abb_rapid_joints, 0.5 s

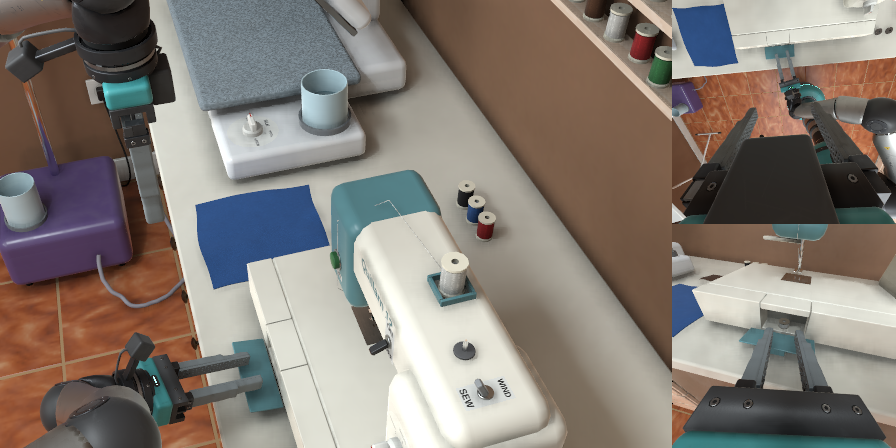R joints 85 -23 -135 90 -163 90 135, 430 180 45, 94 18 -29, 19 -98 -1, 31. L joints 133 42 -94 88 -57 115 -128, 358 180 396, 0 0 -100, 0 -100 0, 80. Torso joints 195. Camera 362 -471 935, 21 69 -69, 96 -29 -1
T_ROB_R: MoveAbsJ [85.0,-22.7,-134.7,89.6,-163.2,89.9,135.3], vmax, fine, tool0;
T_ROB_R: g_MoveTo 31.5;
T_ROB_L: MoveAbsJ [132.8,41.9,-93.8,87.6,-57.3,115.2,-127.8], vmax, fine, tool0;
T_ROB_L: g_MoveTo 80.0;
Set_torso [195.2];

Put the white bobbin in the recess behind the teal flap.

T_ROB_R: MoveAbsJ [85.3,-23.6,-132.9,98.7,-162.3,99.8,136.4], vmax, fine, tool0;
T_ROB_R: g_MoveTo 71.9;
